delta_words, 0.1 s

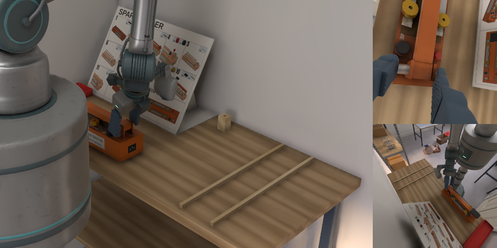R -117 788 1491, -10 86 50, 74 -27 61, 51. Base. Camera 895, 2 47 88, 100 -4 0

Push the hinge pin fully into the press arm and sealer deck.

R away 1 tipaway 0 open 11 B500500500
